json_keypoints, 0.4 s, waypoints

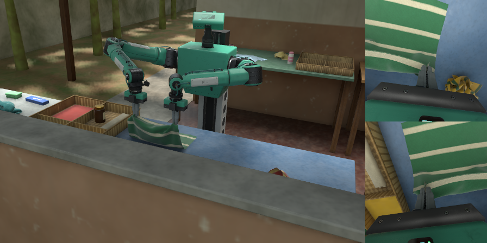R 633 -172 167, 1 -1 -100, -1 100 -1, 3. L 630 57 167, 0 0 -100, -1 100 0, 3. Base. Camera 2099 734 903, -84 -36 -41, -41 91 2
{"right": {"points": [632.2, -171.0, 287.1, 633.4, -183.1, 167.2, 633.0, -160.6, 167.1]}, "left": {"points": [630.0, 56.3, 287.1, 630.3, 67.9, 167.2, 630.4, 45.3, 167.1]}, "base": [0.0, 0.0, 0.000]}

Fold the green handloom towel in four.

{"right": {"points": [592.5, -171.4, 292.4, 592.8, -183.9, 172.5, 592.5, -160.7, 172.3]}, "left": {"points": [591.8, 55.5, 292.5, 591.3, 67.4, 172.5, 591.6, 44.2, 172.5]}, "base": [0.0, 0.1, 0.000]}
